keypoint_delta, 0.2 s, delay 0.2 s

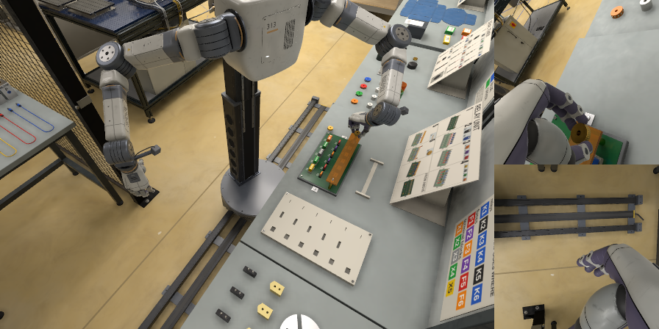R -401 809 605, -21 71 67, 21 71 -68, 96, tips 15 -12 123, 21 106 124, 4 106 125, -13 107 122, -28 104 102. L 467 826 843, 0 100 1, 28 0 -96, 19, tips 15 -29 124, 24 -63 126, 6 -64 125, -10 -43 56, -22 -42 51. Base. Camera 910, -1 78 63, 100 2 0

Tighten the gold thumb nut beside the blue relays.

R500500500t500500500 L500501501544499514455499482t500511500i500488499m500491500r500502504l500501503
